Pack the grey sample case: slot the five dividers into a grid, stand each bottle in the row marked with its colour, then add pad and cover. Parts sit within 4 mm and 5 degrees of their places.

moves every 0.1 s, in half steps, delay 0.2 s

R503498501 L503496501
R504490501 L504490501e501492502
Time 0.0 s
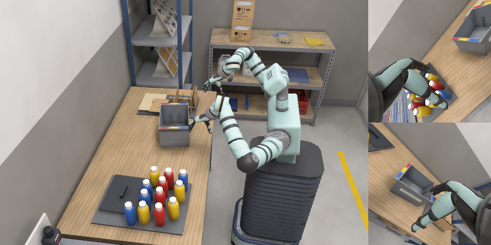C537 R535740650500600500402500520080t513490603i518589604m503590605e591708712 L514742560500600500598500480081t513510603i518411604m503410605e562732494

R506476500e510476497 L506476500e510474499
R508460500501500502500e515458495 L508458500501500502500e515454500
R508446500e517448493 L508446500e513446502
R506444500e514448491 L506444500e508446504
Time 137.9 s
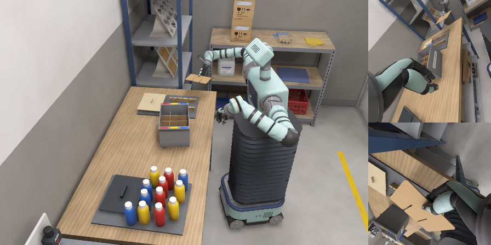C537 R519792791460502409501600502000t513534604i518544605m504544605e607752812 L544755597495600503562506421012t512473605i517448605m504449606e618739543

R491504438513472496500e460502500
R490502434515470495500t502514495e456500499
R492500433518470497500e453498496 Le500498500
R493498435518470499500e452496494 Le498498501
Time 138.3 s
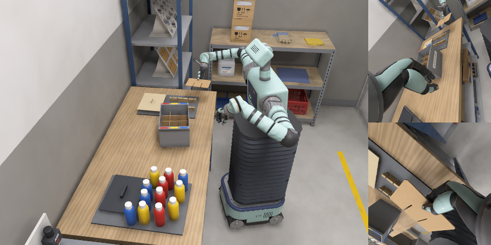C537 R516795776481513403503599513000t513534604i518544605m504544605e598753812 L544755597495600503562506421012t512473605i517448605m504449606e618739543

R494496439519468500500e450494493 Le498498501
R495494443521468500500e449494491 Le498500501
R496490445523468501500e450494488 Le500502500
R498488446524468503500e450496488 Le500500500
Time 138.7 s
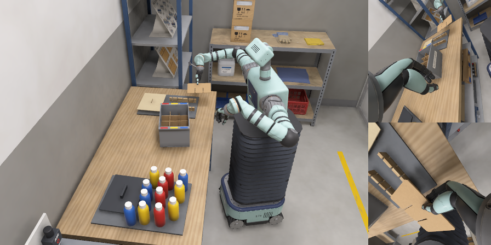C537 R515795763505527404499596527000t514534604i518544605m504544605e587752810 L544755597495600503562506421012t512473605i517448605m504449606e618739543

R497484449527468506500
R497480451530466510500
R496478453533466511500
R495472458536466514500
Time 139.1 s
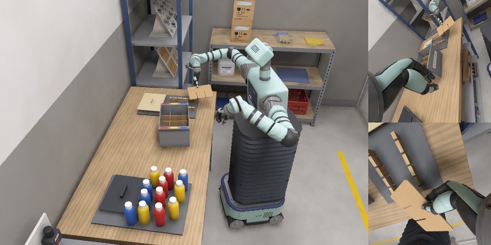C537 R515794753524544414489590543000t514534604i518544605m504544605e576750807 L544755597495600503562506421012t512473605i517448605m504449606e618739543

R495466462538464520500e449472476
R494460468539466526500e457458478
R493452477540470529500e464452480
R492444488539474530500e473450479 Le498500501
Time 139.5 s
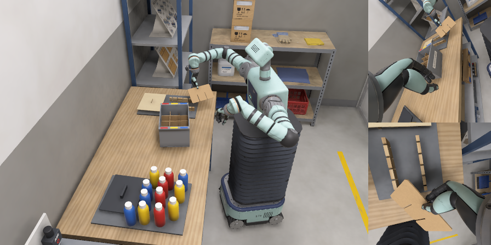C537 R514789745538569438465572560000t514534604i518544605m504544605e565744802 L544755597495600503562506421012t512473605i517448605m504449606e618739543

R490438495537478531500e481448481
R492436500532484530500e491448484
R494436506529490527500e498448486
R495436510524494522500e505450490
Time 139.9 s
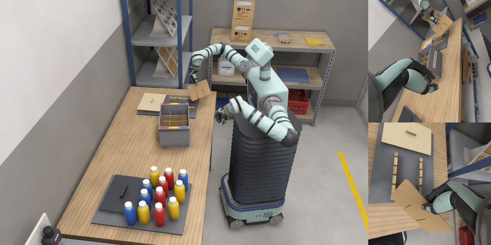C537 R511778744528591469440542568000t514534604i518544605m504544605e562733798 L544756597495600503562506421012t512473605i517448605m504449606e618739543

R497438511521496521500e508458491
R499442511518498517500e510460493
R502446512515500514500e510464493
R504450511512500513500e511470495
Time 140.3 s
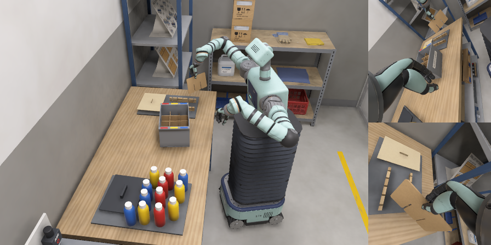C537 R509765746513598487432518571000t514534604i518544605m504544605e563723796 L544756597495600503562506421012t512473605i517448605m504449606e618739543

R505456509510500512500e509478495
R505462509509502508500e506480494
R505468509508502506500e506482494
R504474507506502505500e505486496
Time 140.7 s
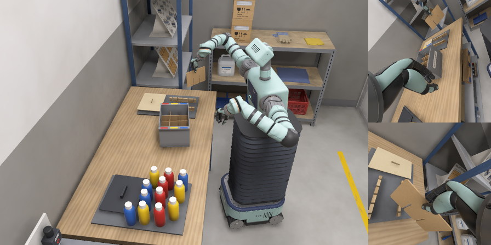C537 R509754749503600496431505572000t514534604i518544605m504544605e566717796 L544756597495600504562506421012t512473605i517448605m504449606e618739543

R504480505504502505500e503490497
R503486503503500503500
hold
R503496501
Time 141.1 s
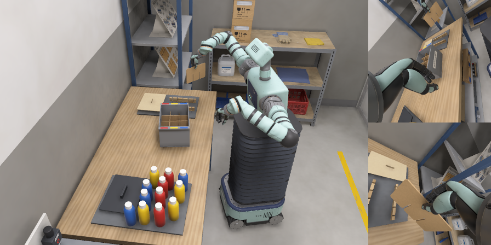C537 R510750750500600500431500573000t514534604i518544605m504544605e567715795 L544755597495600504562506421012t512473605i517448605m504449606e618739543

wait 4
R503498501
hold
hold
R503496501 L503496501
R503484503e500492500 L504484501e503484501
R505466503e502476499 L506468500e509462503
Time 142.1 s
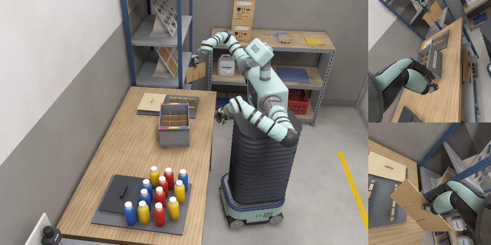C537 R510750750500600500431500573000t514534604i518544605m504544605e567715795 L544755597495600504562506421012t512473605i517448605m504449606e618739543

R506454500501500502500e503462497 L507454502e512444505
R506450500e501460497 L507450502e510438505
R503454501e501460497 L504452501e508438506
R498460501e501460496 L500460500e508446504
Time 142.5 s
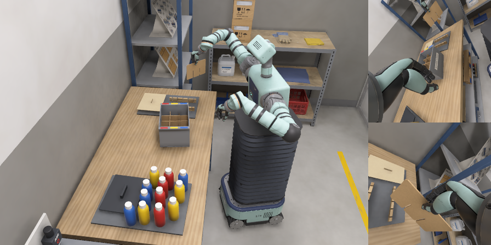C537 R510741750499600500431499573000t514534604i518544605m504544605e568708795 L545747597495600504562506421012t512473605i517448605m504449606e620728544

R498472501e499466498 L497472499e503460501
R498486501e498474501 L497486499e499476498
hold
hold
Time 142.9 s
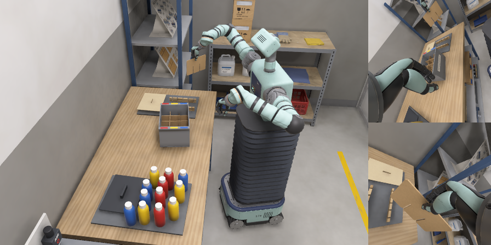C537 R510735750500600500431500573000t514534604i518544605m504544605e568700795 L544740596495600504562506421012t512473605i517448605m504449606e621719544

L503498501
hold
Rt500515494i499492497
R503496501 B501503500
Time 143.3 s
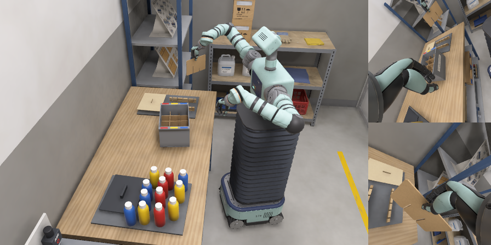C537 R510736750500600500431500573000t514534604i518544605m504544605e568700795 L544741597495600504562506421012t512473605i517448605m504449606e621719544

R503496501499500498500 B502510500
B504520500
B507529499
B509536499
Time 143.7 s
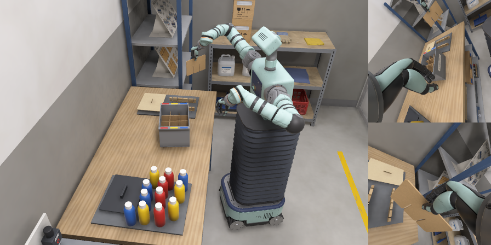C537 R509736748501600499431501573000t514534604i518545605m504544605e568700790 L544740594495600503562505421012t512473605i517448605m504449606e621719539

B511543500
B512551500
B513556499
B514560499
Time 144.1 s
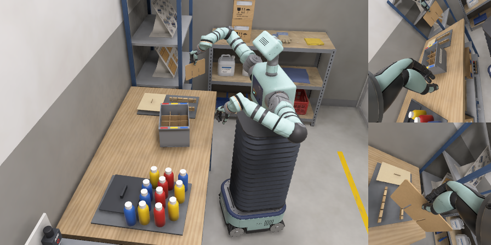C537 R507736724501600500431501573000t514534604i518545605m504544605e566700771 L541741570495600503561506421012t512473605i517448605m504449606e618719520

B516563499
B516566499
R501498496 B516567499
B516567499
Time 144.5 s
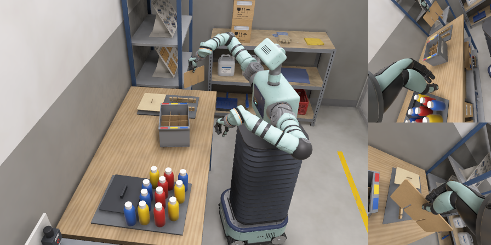C537 R504736696501600500432500573000t514534604i518545605m504544605e564700743 L538741542495600503561506421012t512473605i517448605m504449606e615719492

B516565499
B515562500
B514558500
B513553499
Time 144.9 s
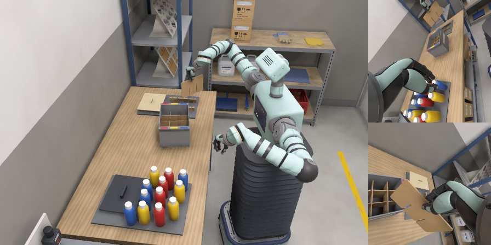C537 R502735666500600500432500573000t514534604i518545605m504544605e561700714 L535741512495600504561506421012t512473605i517448605m504449606e612719463

B511547499
B509540499
B508533500
B506525500
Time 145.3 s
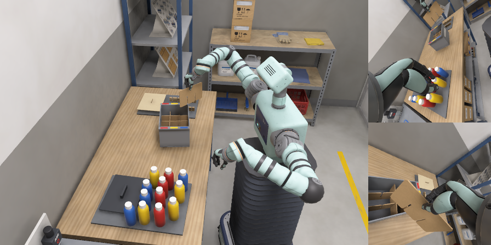C537 R500735648501600500432500573000t514534604i518545605m504544605e559700693 L533741494495600504561506421012t512473605i517448605m504449606e609719442

B504515500
B502506500
hold
hold
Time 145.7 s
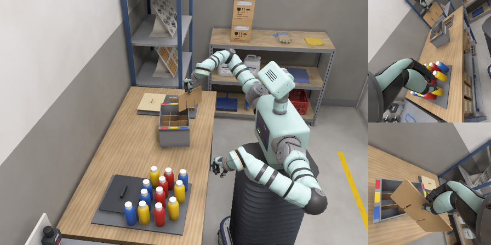C537 R499735640500600500432500573000t514534604i518545605m504544605e559700685 L532741486495600504561506421012t512473605i517448605m504449606e608719434

hold
hold
hold
R494496495500506500500
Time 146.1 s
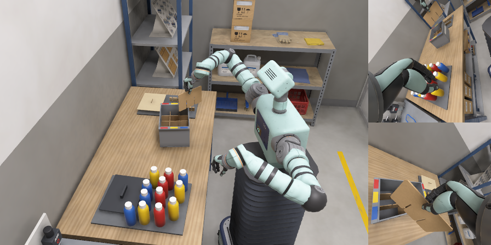C537 R499736642500600500432500573000t514534604i518545605m504544605e558700685 L532741488495600503561506421012t512473605i517448605m504449606e608719434

R485498500501514502500m500495498
R473498502501524504500
R466500500499530504500e467482468
R462502499499532504500e468478464
